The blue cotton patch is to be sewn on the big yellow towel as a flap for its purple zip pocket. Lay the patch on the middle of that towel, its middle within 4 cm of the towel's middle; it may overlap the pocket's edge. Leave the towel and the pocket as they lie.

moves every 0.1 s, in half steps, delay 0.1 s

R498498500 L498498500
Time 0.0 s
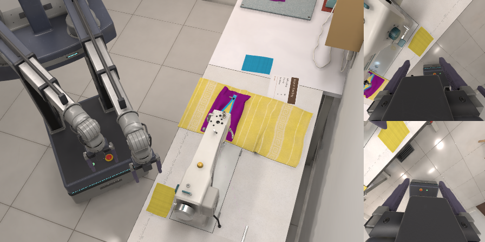C555 R398850443500600500409500459080e381787462 L440850430500600500409500459080e430787453

R498492502 L498492500
R500478502e500480500 L498478502e500480500
R500462502e500466500 L500460502e500466502
R498452500e500456500 L500452502e500456500
R498454500e500456500 L498454500e500456500
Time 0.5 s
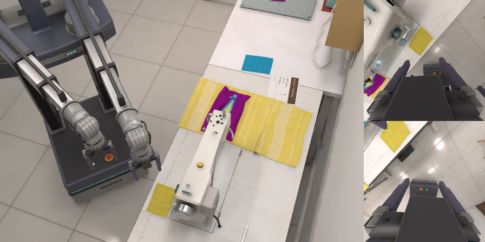C555 R398845443500600500409500459080e381783462 L440845430500600500409500459080e430783453

R498466500e500468500 L498466500e500468500
hold
hold
hold
hold
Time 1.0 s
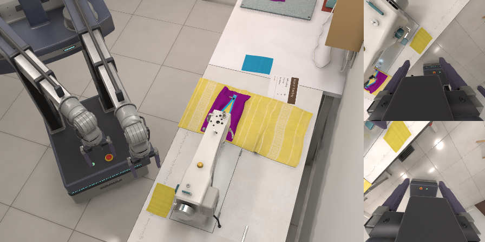C555 R397840443500600500409500459080e381777462 L440840430500600500409500459080e430777453

R500496502 L501496504498500498460
L514496514494498497460
L532496530487494494460
L548494546479492491460
L562490559472490487461
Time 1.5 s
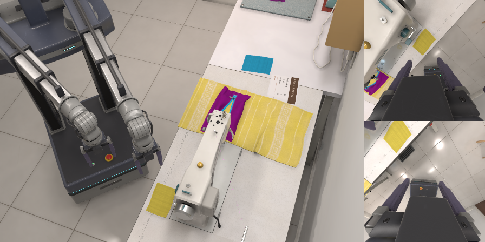C555 R398840443500600500409500459080e381777462 L445839434503600494410500457064e431777459

L571484567470488484500
L576480573471488482500
L576478577474488483500
L576476577476486485500
L577478579480486486500
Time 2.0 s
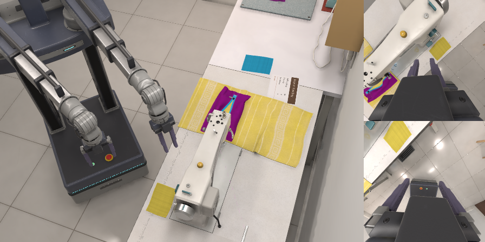C555 R398840443500600500409500459080e381777462 L464835452518593470415500447029e438777489

R498498500 L577480581484486488500
L575484581489486491500
L575488583493486493500
L576492585498486496500
L574496587500486498500
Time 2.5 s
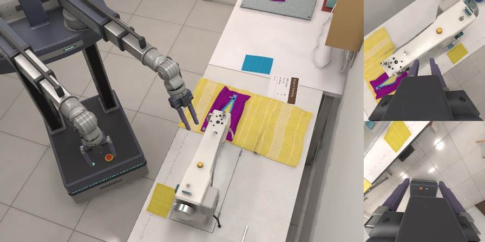C555 R398840443500600500409500459080e381777462 L485832474530588462422500437029e447777514

L572498586500486498500
L570498588500486500500
L570498590500486500500
L570498590500486498500
L566498590502486498500
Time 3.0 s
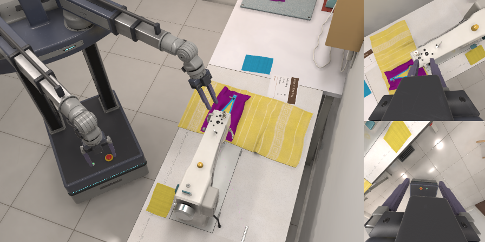C555 R398840443500600500409500459080e381777462 L503832495534587466430499429029e461777531

L564498593502486500500
L565498595500486500500
L562496593500486500500
L560496593500486498500
L561496595500486498500
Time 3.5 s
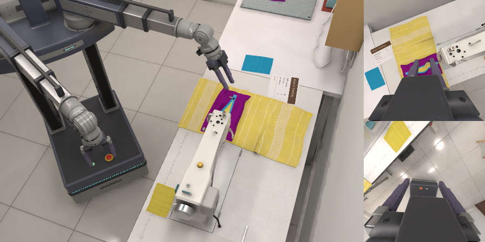C555 R398840443500600500409500459080e381777462 L522832522539587471440499420029e474777549

L559494595499486496500
L557492598499486494500
L555490598497486492500
L553488598497486492500
L553486600497486490500
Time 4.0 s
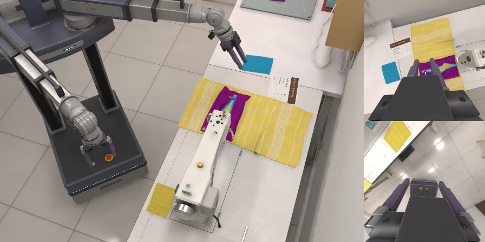C555 R398840444500600500409500459080e381777462 L538830548546585474451500413029e484777568

L551486600497486490500
L549486601497486490500
L547484601497486490500
L546486603497486490500
L543486601497486492500
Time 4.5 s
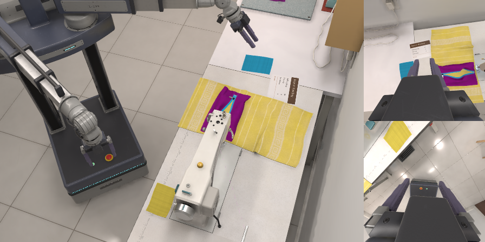C555 R398840444500600500409500459080e381777462 L552827575555580478462500407029e492777589

L541488596497488494500
L535492584499488496500
L527494567500490498500
L518494548500494498500
L507496525
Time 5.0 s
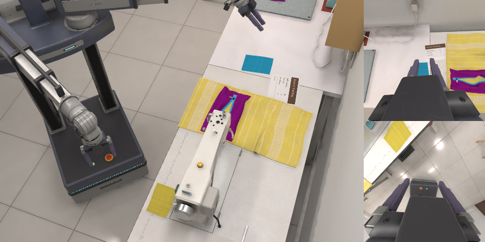C555 R398839444500600500409500459080e381777462 L562826597560578482472499404029e499777606

L501496508502498500500
hold
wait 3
L496496499
L496496497
hold
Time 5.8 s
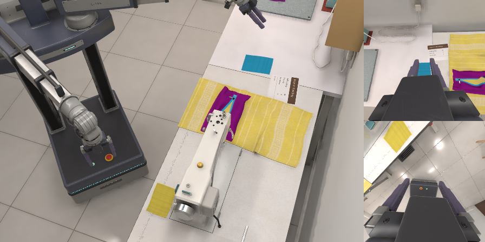C555 R398839444500600500409500459080e381777462 L563826599561578483473500404029e500777608

hold
hold
R498500500 L498498500
R498506500e500508500 L496504501e498508500
R498516500e500516500 L496512501e498516500
R498526498e500526500 L498522498e498526500
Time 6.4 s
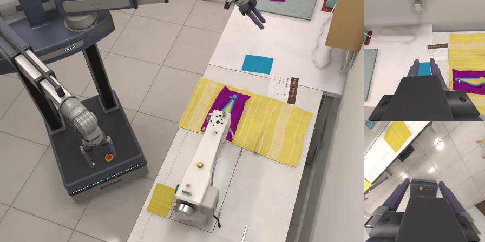C555 R398841444500600500409500459080e381777462 L562827599560578483473500404029e500777608

R498534498e500536500 L500532498e500536500
R498542498e500540500 L498540498e502540500
R498550500e500544500 L498546500e502544500
R498556500e500546500 L498554500e506546499
R498556500e500546500 L498552500500500498500e506546499
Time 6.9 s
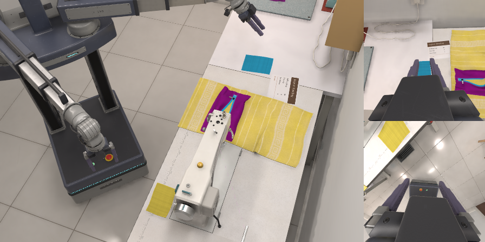C555 R398851444500600500409500459080e381787462 L563838599560578483473500404029e500787608

R498558498e500544500 L498550498e502544500
R498556498e500544500 L498548498e500544500
R498558500e500544500 L498550498e502544500
R498558500e500546500 L498550500e502546500
R498558500e500544500 L498550500e502544500
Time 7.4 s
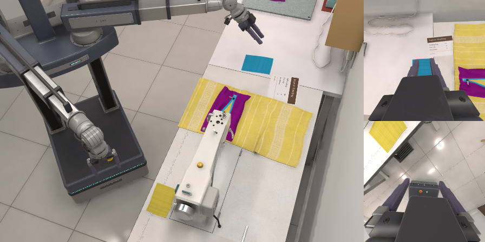C555 R398863444500600500409500459080e381800462 L563850599559579483473500404029e500800608

R498558498e500544500 L498550500e502544500
R498558498e500544500 L498550498e500544500
R498558498e500544500 L498548498e500544500
R498556500e500544500 L498548498e500544500
R498556500e500544500 L498548500e500544500
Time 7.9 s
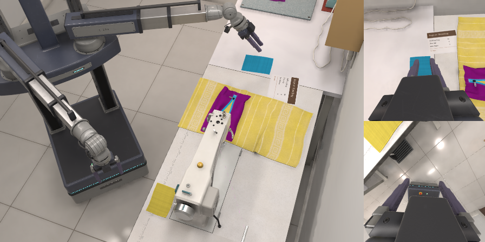C555 R398876444500600500409500459080e381812462 L563863598559579483473500404029e500812608

R500558500e500546500 L498550500e502546500
R500556500e500546500 L498550500e502546500
R498558500e500546500 L498550500e502546500
R498556498e500544500 L498548498e502544500
R498558498e500546500 L498550498e502546500
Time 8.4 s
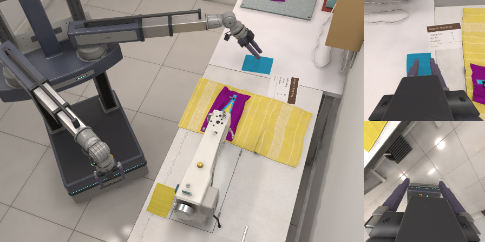C555 R398888444500600500409500459080e381824462 L563875599559579483473500404029e500824608

R498556498e500546500 L498550498e502546500
R498556500e500544500 L498548500e500544502
R498554500e500544500 L498546500e500544502
R498548500e500544500 L498540500e496544502
R498538500e500540500 L498532500e494540503
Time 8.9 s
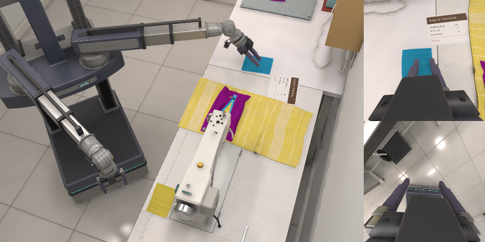C555 R398901444500600500409500459080e381837462 L562888599560578483473500404029e500837608

R500526500e500526500 L498520500e498526500
R500510498e500512500 L498508498e500512500
hold
hold
R498498500
hold
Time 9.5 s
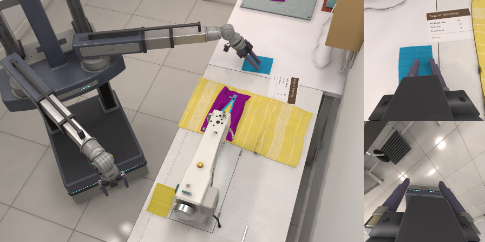C555 R398906444500600500409500459080e381843462 L562892598561578483473500404029e499843608

hold
L498498498
L496502497501500504500
L491504495501500506500
L491504493503500506500
L489504493503500506500
L489506493501500506500
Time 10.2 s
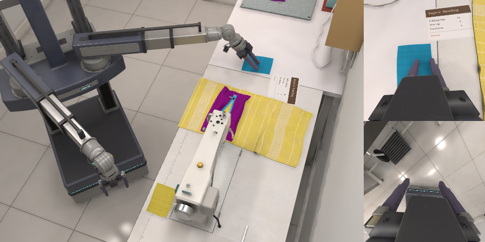C555 R398906444500600500409500459080e381843462 L561893598558580484473500404029e500843607

L491506493501500506500
L493504495503500506500
L494504497
L496502499501500504500
L498502500501500504500
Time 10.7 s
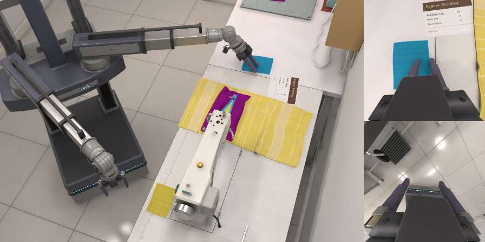C555 R398906444500600500409500459080e381843462 L559895596554583485473500404029e500843605

L500502500501500504500
L498502500501500504500
L498504500502500504500
L500496500500500500500
hold
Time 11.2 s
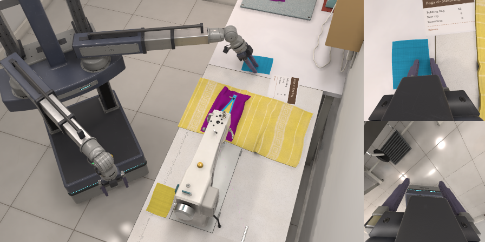C555 R398906444500600500409500459080e381843462 L559896596551585485473500404029e502843605

hold
L498496500500500500500
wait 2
L500498498500500500490
L500498498500500502490
L498498500500500500490
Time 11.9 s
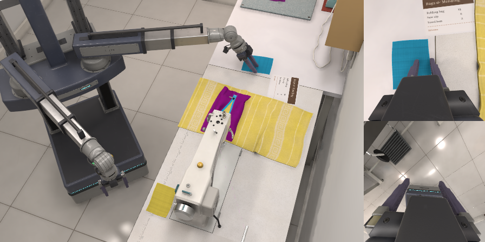C555 R398906444500600500409500459080e381843462 L559896596552584485473499404029e502843605

L498498500
L500498500500500500490
L500498498502500502490
L500498498502500502491
L498498498500500500495
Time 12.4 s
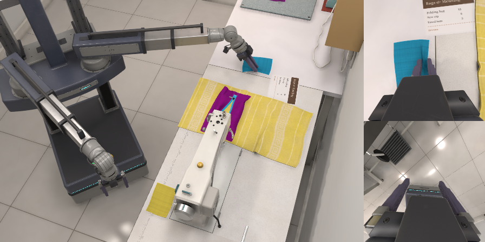C555 R398906444500600500409500459080e381843462 L559896596552584485473500404010e502843605

hold
hold
hold
L500500500
hold
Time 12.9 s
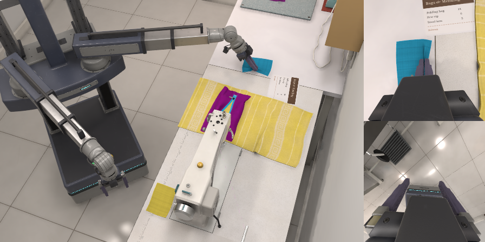C555 R398906444500600500409500459080e381843462 L559896596552584485473500404003e502843605

hold
R500494500 L500494500
R500480500e500482500 L500480500e502482500
R498464500e500466500 L500464500e502466500
R498452498e500458500 L498450498e500458500
R498452498e500454500 L498450498e500454500
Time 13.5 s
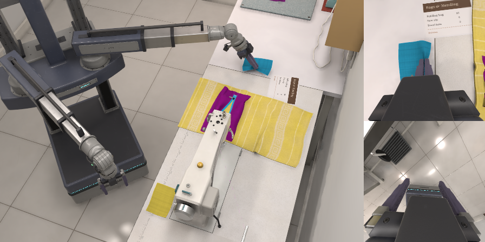C555 R398901444500600500409500459080e381840462 L560892596551584485473500404002e502840605

R498460500e500462500 L498460498e502462500
R498478500e500480500 L498478500e502480500
hold
L498498500500500500500
hold
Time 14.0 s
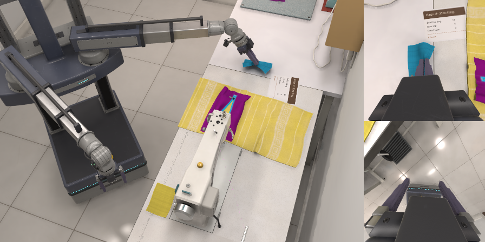C555 R398895444500600500409500459080e381832462 L559885596551585485473500404002e502832605

hold
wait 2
L495492480499502496500
L490486457499502492500
L484482436496502488500
L482478422496504486500
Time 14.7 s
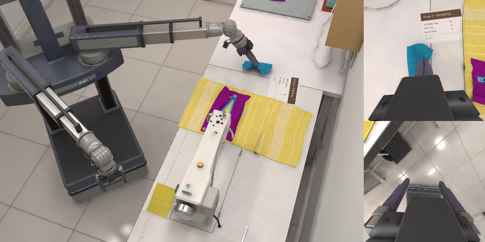C555 R398895444500600500409500459080e381832462 L559885594553584485472500404002e500832602

L483480412496506488500
L484482405497504490500
L485486403497504492500
L483492403498506496500
L483496403
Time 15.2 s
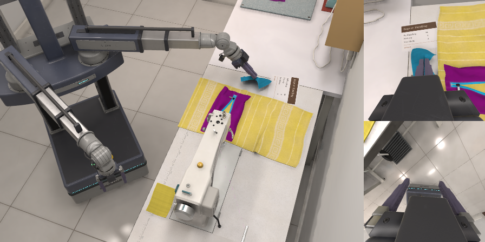C555 R398895444500600500409500459080e381832462 L555881569561577480469500405002e492832585

L483496403500506500500
L481498404500506502500
L480502406501506504500
L478508404503504508500
L476512406506504511500
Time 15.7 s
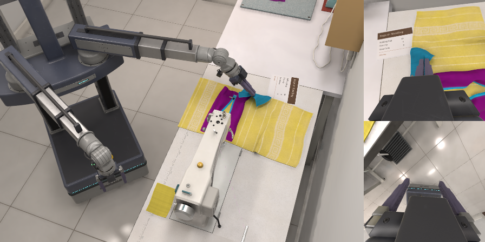C555 R398895444500600500409500459080e381832462 L551881546559577477465500407002e489832565

L474518409506502515500
L472522411507502519500
L474524427507500521500
L479524444509500523500
L485518466509500521500
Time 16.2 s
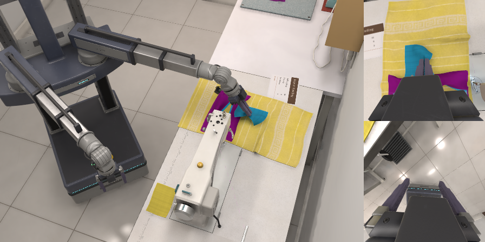C555 R398895443500600500409500459080e381832462 L544887520546587481463500407002e492832543

L492512487506500515500
L496504497
hold
hold
hold
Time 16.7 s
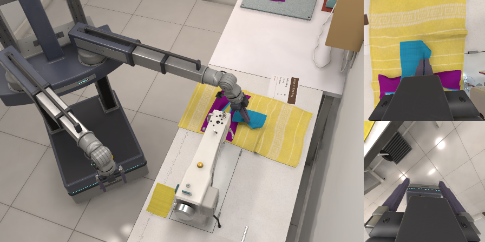C555 R398895443500600500409500459080e381832462 L542890516536592485463500407002e497832536

L500498500500500500538
hold
hold
hold
hold
hold
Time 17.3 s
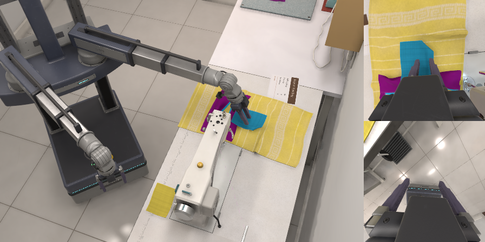C555 R398895444500600500409500459080e381832462 L542890516536592486463500407030e497832536

hold
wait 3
R498494500 L498494500
R498484500e500486500 L498482500e500486502
R498468500e500470500 L498466500e500470502
R498452500e500460500 L498450500e496460502
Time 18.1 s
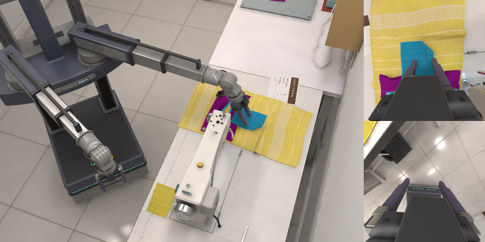C555 R398893444500600500409500459080e381831462 L542888516536592485463500407040e497831536

R498440500e500454500 L498440500e492454503
R498438500e500454500 L498438500e492454503
R498440500e500456500 L498442500e496456502
R500440500e500456500 L498442500e498456502
R500440500e500456500 L498444500e500456500
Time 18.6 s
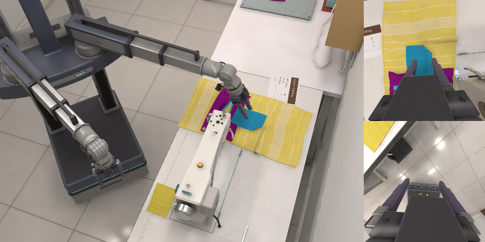C555 R398880444500600500409500459080e381819462 L542875516538591485463500407040e496819536

R498442500e500456500 L498444500e500456500
R498448500e500454500 L498450500e506454499
R498464500e500466500 L498466500e508466497
hold
hold
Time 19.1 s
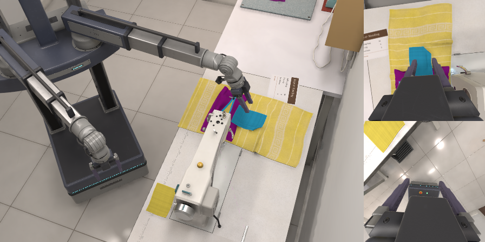C555 R398870444500600500409500459080e381807462 L542865516536592485463500407040e497807536

hold
hold
hold
hold
hold
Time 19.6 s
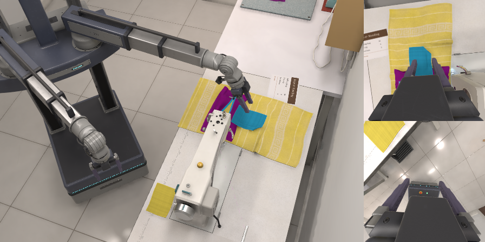C555 R398870444500600500409500459080e381807462 L542865516536592485463500407040e497807536

hold
hold
hold
hold
hold
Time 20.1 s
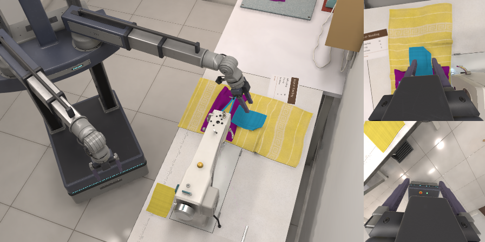C555 R398870444500600500409500459080e381807462 L542865516536592485463500407040e497807536

done
